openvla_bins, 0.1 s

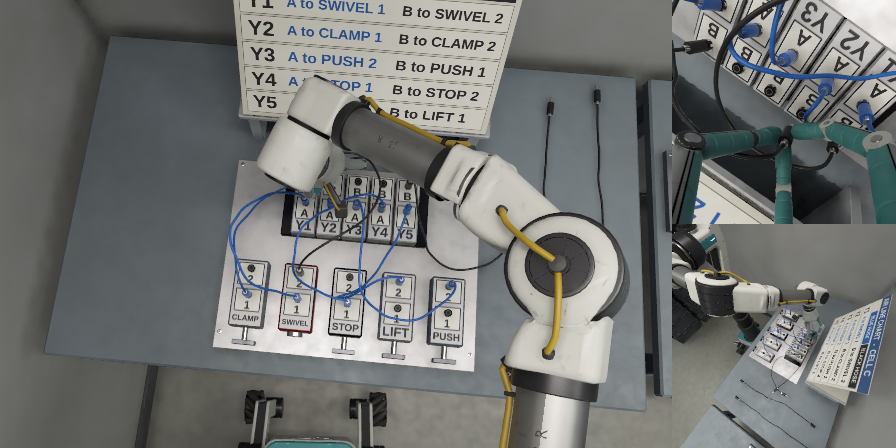R -1 -100 1029, 18 -5 98, -98 -2 18, 7, tips 0 -8 198, 12 8 199, -6 3 198. Base. Camera 1083, -1 -24 -97

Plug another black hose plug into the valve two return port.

128 128 128 128 128 128 0 128 128 128 128 128 128 128 128 128 128 128 128
